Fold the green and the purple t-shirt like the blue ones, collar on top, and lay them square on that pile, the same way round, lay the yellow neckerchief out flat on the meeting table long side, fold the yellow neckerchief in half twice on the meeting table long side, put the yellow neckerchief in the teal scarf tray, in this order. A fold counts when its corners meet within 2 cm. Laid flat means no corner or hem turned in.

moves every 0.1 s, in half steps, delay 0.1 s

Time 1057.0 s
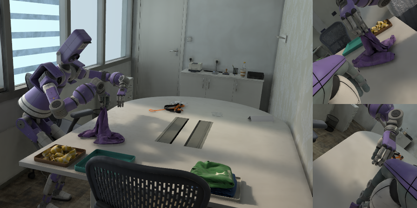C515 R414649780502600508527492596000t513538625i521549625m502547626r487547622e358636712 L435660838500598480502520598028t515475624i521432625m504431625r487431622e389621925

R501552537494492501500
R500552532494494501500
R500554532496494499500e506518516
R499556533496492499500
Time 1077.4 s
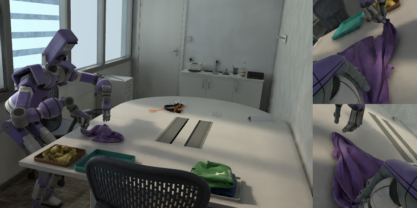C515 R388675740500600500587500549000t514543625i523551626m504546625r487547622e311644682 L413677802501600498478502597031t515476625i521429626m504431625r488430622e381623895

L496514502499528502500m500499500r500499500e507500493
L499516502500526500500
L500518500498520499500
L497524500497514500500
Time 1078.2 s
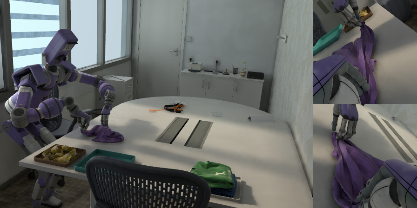C515 R388675740500600500587500549000t514543625i523551626m504546625r487547622e311644682 L412686802500600495508505600033t515477625i521429626m504429625r487428622e382627892

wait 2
L500504500
Lt501500500
Lt500495500i500505500m500504500r500504500
Lt500494500i500506500m500505500r500506500
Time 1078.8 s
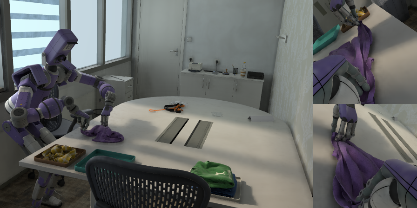C515 R388675740500600500587500549000t514543625i523551626m504546625r487547622e311644682 L412689802500600495511505599033t515477625i521429626m504429625r487429622e383628892

Li499507500m500505500
Lt500494500i499507500m500505500r500506500
Lt500494500i500507500m500505500r500506500
Lt500494499i500507499m500505500r500506500
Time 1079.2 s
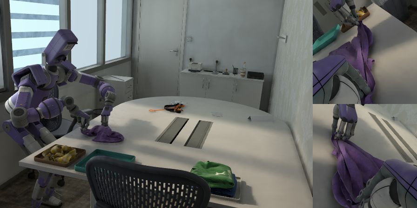C515 R388675740500600500587500549000t514543625i523551626m504546625r487547622e311644682 L412688802500600495511505599020t515472625i521438626m504436625r487436622e383628892

Lt500493499i500508499m500505500r500506500
Lt500494500m500505500r500506500
Li500505500m500505500r500506500
L499504502t500495500i500505500m500505500r500506499
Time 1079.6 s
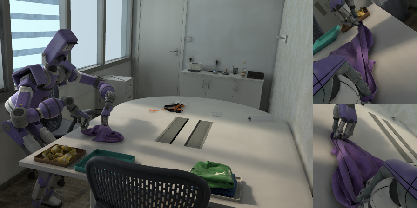C515 R388675740500600500587500549000t514543625i523551626m504546625r487547622e311644682 L412689802500600495511505599007t515466624i521445625m504441625r487443622e383628891

Lt500494500i500506500m500505500r500506499
Lt500493499i500507498m500506499r500506500
Lt500491499m500506499
Lt500495499i500503499m500507499
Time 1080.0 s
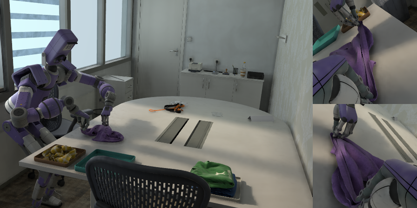C515 R388675740500600500587500549000t514543625i523551626m504546625r487547622e311644682 L412688802500600495511505599001t515464626i521449626m504447626r487451622e383628892

Lt500493498i499504499m501503499
Lt502481494i498511496m501505497
Lt503470488i498516493m501508495
L499504502t504465484i498520490m501510494
L503496500502496501500m501510495
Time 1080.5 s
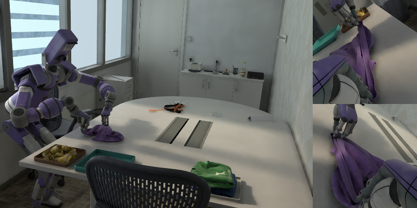C515 R388675741500600500587500549000t514543625i523551626m504546625r487547622e311644682 L412688802500600495511505599000t514463626i520449626m504448626r487452622e383628892

L504486498502492501500
L503472495503490500500
R500500500 L503464495503486500500
L505462496504486501500i497521491
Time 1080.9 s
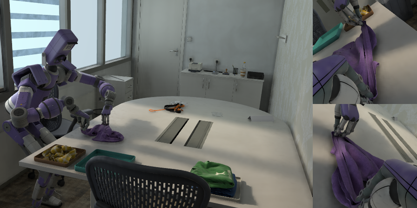C515 R388675740500600500587500549000t514543625i523551626m504546625r487547622e311644682 L413686802500600496507504600000t515462625i521448626m504447626r487452622e383627892

L504462498504486501500
L502468497503488500500
L501476498503490500500e504482501
L501486498
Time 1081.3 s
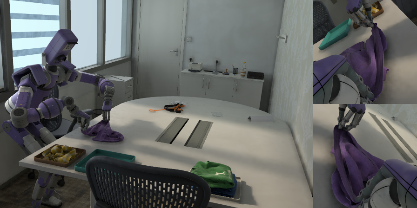C515 R388675740500600500587500549000t514543625i523551626m504546625r487547622e311644682 L414678801500600499495501600000t515462626i522449626m504447626r487453622e384624892

hold
L500500500
hold
hold
R511486498501500498500 L506486499498492499500
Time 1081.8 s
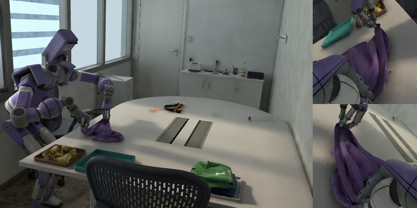C515 R388675740500600500587500549000t514543625i523551626m504546625r487547622e311644682 L414676801500600500493500600000t515462626i522449626m504447626r487453622e384622892

R523470495501502496500 L511470498496484499500
R533456491503502492500 L515456496492478497500
R539444491504502491500 L519444494491474496500
R541440490506504492500 L522438493490472497500
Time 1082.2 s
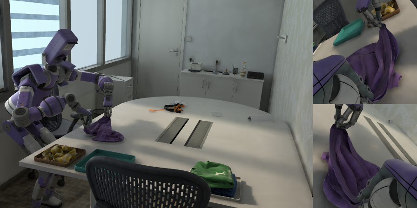C515 R394668739504600502588496548000t514543625i523551626m504546625r487547622e314643682 L416668800502600496480505598000t515462625i522449626m504447626r487453622e383620894

R541440487506504492500 L526438494490470497500
R542440486505504489500 L526438494490470497500
R541442487505502489500 L525438496491470496500
R541440487505504489500 L526440494491472496500
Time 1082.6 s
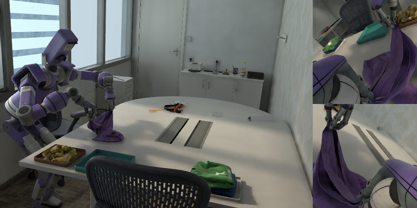C515 R402656737510599505588489545000t514543625i523551626m504546625r487547622e321640682 L421656799505599489462512592000t515462625i523449626m504447626r487453622e383617895

R541436487505506489500 L531438490489476495500
R541436487505506489500 L533438491489484495500e510482493
R544434487504506488500 L536436491490490493500e511482491
R541436487504508488500 L537438489490492493500e514484488
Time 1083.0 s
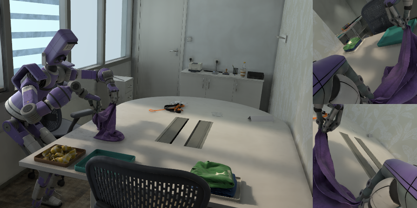C515 R412641734519598509589479541000t514543625i523551626m504546625r487547622e328637683 L429641797512598482446521582000t514462625i523449626m504447626r487453622e384613894

R538436488504508488500 L540436489491492491500
R538436488504508488500 L542434488490492490500
R541432487504508488500 L544434490489492492500
R541434487505508489500 L545434488490492493500
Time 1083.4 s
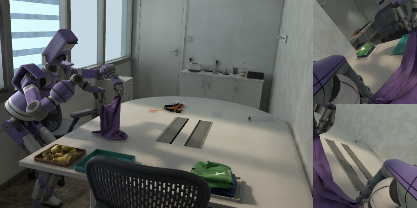C515 R421626731528595510589470535000t514543625i523551626m504546625r487547622e335633685 L439626794519595476443530576000t514462625i523449626m504447626r487453622e388610891

R541440487505508489500 L547436489491492491500
R541440487504508488500 L547436489490492490500
R540442489504508488500 L545442488491494491500e517480476
R542442488504508488500 L545442488491494491500
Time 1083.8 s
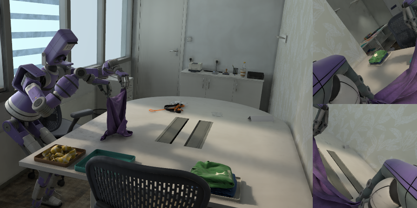C515 R430614728535593511588463530000t514543625i523551626m504546625r487547622e343627687 L448614791525593471441538571000t514461625i523449626m504448626r487453622e392607885

R546442486504506488500 L547442489490492493500
R548442485504506488500t505531486 L549442490490492493500
R549442486503506490500 L551440490491494491500
R549446486503506490500 L550446489494494491500
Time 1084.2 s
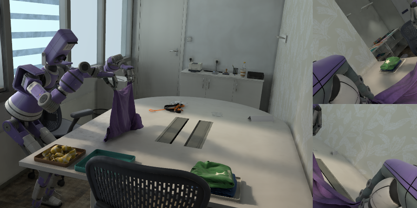C515 R440601725544589512586455524000t514543625i523551626m504546625r487547622e351621691 L458601788531589466439546565000t513461625i523450626m504448626r487453622e396603879

R552446485503506490500 L551446487494494491500
R553448484503506490500 L555446485493494493500
R555450485501506488500 L556448483493494493500
R556450486501508488500 L556448483493494493500
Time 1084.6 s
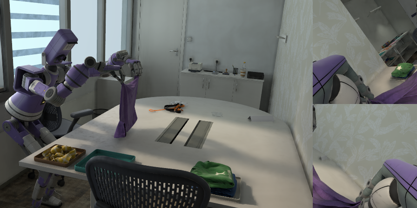C515 R452589722550586512583448520000t514543625i523551626m504546625r487547622e358613696 L470589785537585463440552561000t513461625i523450626m504448626r487453622e400598869

R558452484501508491500 L555450485494494491500e512468452
R559452483501506491500 L555450488494494491500
R558450484503506490500 L555452488493494493500
R548460487501506491500 L550462489495494494500
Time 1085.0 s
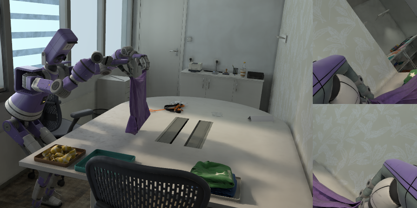C515 R465578718556582511581443516000t514543625i523551626m504546625r487547622e365603703 L483577782542582461440558556000t513461625i523450626m504447626r487453622e403592858

R536470491500504493500 L539472491496494495500
R519486494499502494500 L519484494
L507494497
R500500500 L502498501500500497500
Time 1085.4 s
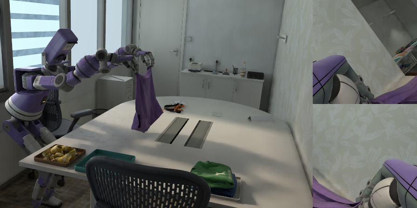C515 R473571716560579510578439513000t514543625i523551626m504546625r487547622e368594709 L491571779546579460440561552000t513460625i523450626m504447626r487453622e403587848

hold
L500500500
hold
B501500500
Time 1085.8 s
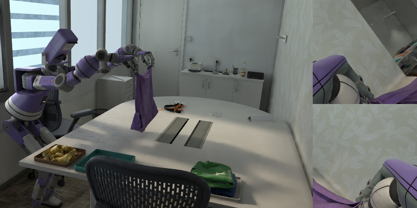C515 R473571716561579509578439513000t514543625i523551626m504546625r487547622e368595709 L491571780547579460441562552000t513460625i523450626m504447626r487453622e403587848

B508500500
B520501499
B529501498
B526500498
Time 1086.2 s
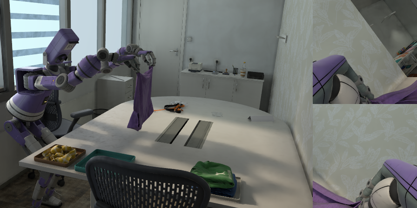C515 R477570715561579509578438513000t514543625i523551626m504546625r487547622e372595708 L496570778547578459441562552000t513460625i523450626m504447626r487453622e407587847

B514500499
hold
hold
hold
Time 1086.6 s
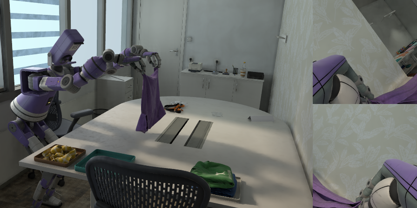C515 R483571713561579509578439513000t514543625i523551626m504546625r487547622e378595706 L501570776546579459441562552000t513460625i523450626m504447626r487453622e414587845

hold
hold
hold
hold
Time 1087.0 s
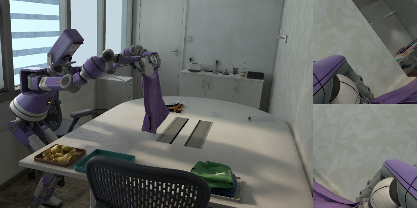C515 R483571713561579509578439513000t514543625i523551626m504546625r487547622e378595706 L501571776546579459441562552000t513460625i523450626m504447626r487453622e414587845

hold
hold
hold
hold
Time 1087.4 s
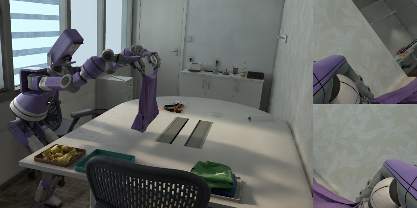C515 R483571713561579509578439513000t514543625i523551626m504546625r487547622e378595706 L501571776546579459441562552000t513460625i523450626m504447626r487453622e414587845

hold
hold
hold
hold
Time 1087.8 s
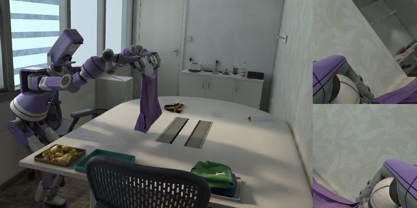C515 R483571713561579509578439513000t514543625i523551626m504546625r487547622e378595706 L501571776546579459441562552000t513460625i523450626m504447626r487453622e414587845

hold
hold
hold
hold
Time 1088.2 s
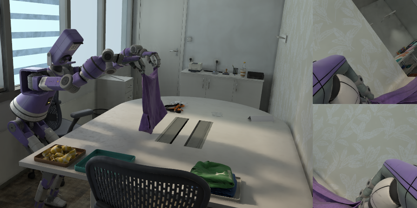C515 R483571713561579509578439513000t514543625i523551626m504546625r487547622e378595706 L501571776546579459441562552000t513460625i523450626m504447626r487453622e414587845

hold
hold
hold
hold
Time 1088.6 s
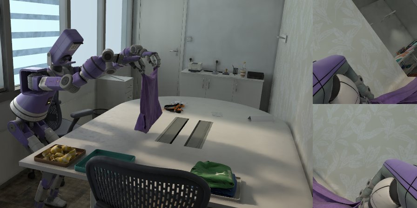C515 R483571713561579509578439513000t514543625i523551626m504546625r487547622e378595706 L501571776546579459441562552000t513461625i523450626m504447626r487453622e414587845

hold
hold
hold
hold
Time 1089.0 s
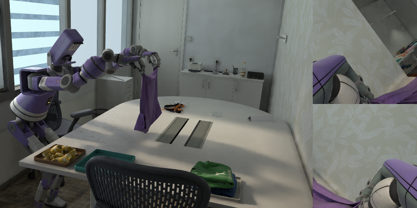C515 R483571713561579509578439513000t514543625i523551626m504546625r487547622e378595706 L501571776546579459441562552000t513461625i523450626m504447626r487453622e414587845

R503516500 L502516501502500501500
R506534499500500503500 L503534502
R505548496499500504500 L504550505502500504500
R501556496501500506500 L501558506504498505500
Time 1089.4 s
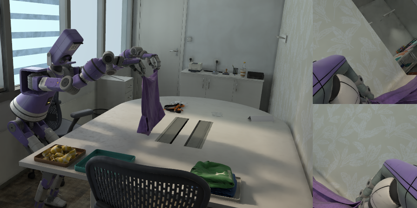C515 R483576713560580509579440513000t514544625i523551626m504546625r487547622e378597706 L502575776546579460440561553000t513461625i523450626m504447626r487453622e414589846

R495556497500498507500 L495560507505500506500
R488548499500498507500 L487554508505502506500
R478546507499498509500 L475550512505502506500
R468544511499496509500 L466546513505502506500
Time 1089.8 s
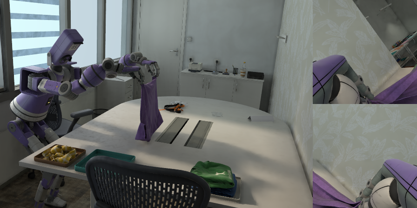C515 R482588712555583509582444514000t514544625i523551626m504546625r487547622e376605703 L500588778542583463438556555000t513461625i523450626m504447626r487453622e415596851

R456544513499496509500 L456542513505504506500
R448544515499498509500 L446540513506504509500e486518551
R442542516499498509500 L441538514506504509500e484514550
R440540516499496509500 L441538514507504507500e483514549
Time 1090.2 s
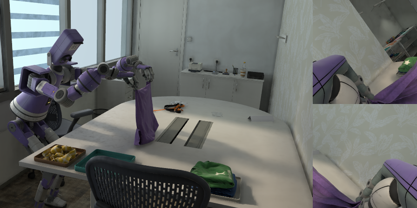C515 R471598715550586509585449516000t514544625i523551626m504546625r487547622e371615698 L489597781538586466437551558000t513461625i523450626m504447626r487453622e413601861

R440542516499496509500 L441540514505502506500
R444542514499496512500 L444540514504502508500
R446540513499496512500 L446542513507504507500
R448542515499496509500 L449544513507504507500
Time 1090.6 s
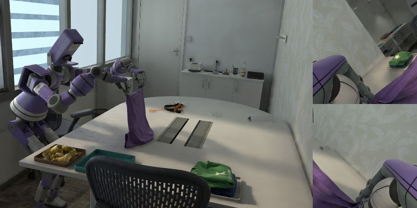C515 R460606718545589509587454518000t514544625i523551626m504546625r487547622e364623692 L478605784534589468435546561000t513461625i523450626m504447626r487453622e409605871

R452542513499498509500 L453544511507504507500
R453540511497498510500 L455544512506504509500
R454540514497496510500e469514481 L455542512507504507500
R454542516497496510500 L454542514507504507500
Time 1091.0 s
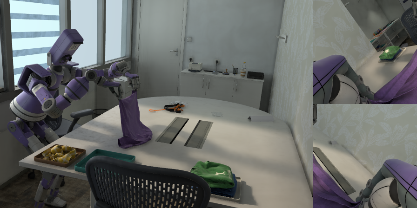C515 R447616722538592508590461521000t514544625i523551626m504546625r487547622e357629688 L466616788528592473435539565000t513461625i523450626m504447626r487453622e405609878

R454542514497496510500 L455540512507502507500
R454542514499496509500 L454544509507502507500e484502523
R452542515499496509500 L453546511507504507500
R452542515497496510500 L454542514507504507500
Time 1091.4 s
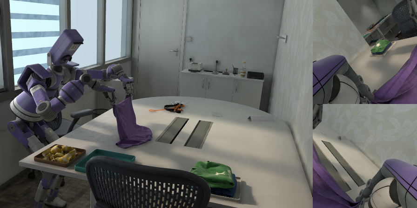C515 R437626725532594508591467524000t514544625i523551626m504546625r487547622e349632685 L455626790523595477435532568000t513461625i523450626m504447626r487453622e401610884

R454544514497498510500 L455544512507504507500
R454546514497498510500 L454544509507504507500
R455542512497496510500 L456542510507504507500
R456542510497494510500 L456544513507504507500
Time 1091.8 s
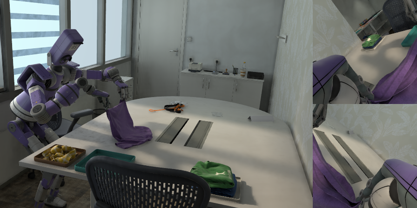C515 R426635728525597506593475526000t514544625i523551626m504546625r487547622e342636682 L445635793517597481435526572000t513461625i523450626m504448626r487453622e397612889

R456544510497494510500 L455548512507504507500
R458546512497494510500 L455548508509506509500
R458546512497494510500 L455548508510506507500
R459548513497494510500 L454548509508506506500
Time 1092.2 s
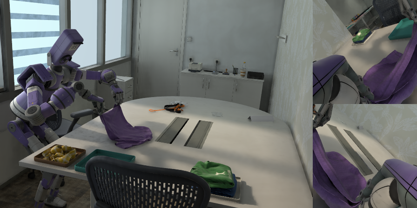C515 R418644731518598506593481530000t514544625i523551626m504546625r487547622e335638680 L436644795512598486436519575000t513461625i523450626m504448626r487453622e394614892

R459550513496496509500 L458546512507506507500
R459550513496496509500 L458548512509506509500
R456550513497494510500 L459550510510506507500
R456550513497494510500 L460548511508506506500e489504509
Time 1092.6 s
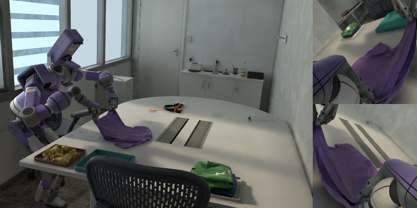C515 R407656734510599503593489535000t514544625i523551626m503546625r487547622e328640679 L425657798506600492439510579000t513461625i523450626m504448626r487453622e391617895

R459548513496494509500 L460546511507506507500e490502507
R459546513496494509500 L456546510507506507500
R458546512495494511500 L457546509508506506500
R458548512495494511500 L458548512508506506500
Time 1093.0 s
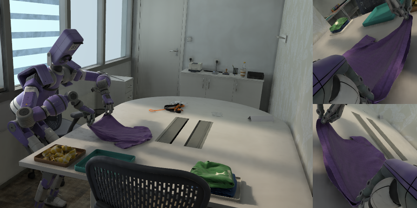C515 R397667736503600501592497539000t514544625i523551626m503546625r487547622e321642679 L416667801501600498443502582000t513460625i523450626m504448626r487453622e389618896

R458546514496494509500 L459546513508506506500
R459544513496496509500 L459544513508504506500
R466538510497496508500 L464536509508504506500
R474530506498496506500 L473528508507504505500
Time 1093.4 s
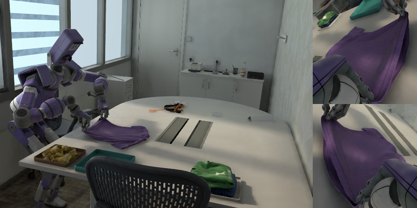C515 R388677739496600497590505543000t514545625i523551626m503546625r487547622e316643679 L407677804497600504446495584000t513460625i523450626m504448626r487453622e386621897

R486514502 L485514504
hold
hold
hold
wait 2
